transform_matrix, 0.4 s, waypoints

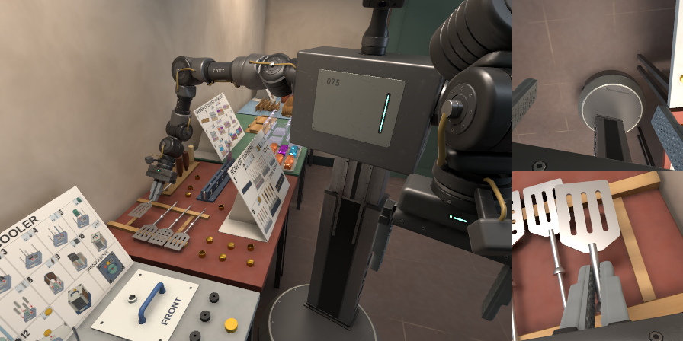R 296 -658 75, 61 8 -79, 19 -98 5, 7. L 581 252 465, 0 0 -100, 0 -100 0, 110. Camera 917 219 747, -74 -48 -47, -56 83 3
right matrix: 0.767 0.187 0.614 0.296 0.177 -0.981 0.078 -0.658 0.617 0.049 -0.785 0.075; gripper: 0.007
left matrix: 1.000 0.000 -0.001 0.581 0.000 -1.000 0.000 0.252 -0.001 0.000 -1.000 0.465; gripper: 0.110

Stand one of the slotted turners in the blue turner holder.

right matrix: 0.937 -0.118 0.329 0.180 -0.213 -0.938 0.272 -0.653 0.277 -0.325 -0.904 0.110; gripper: 0.000
left matrix: 1.000 0.001 0.000 0.581 0.001 -1.000 0.000 0.252 0.000 0.000 -1.000 0.465
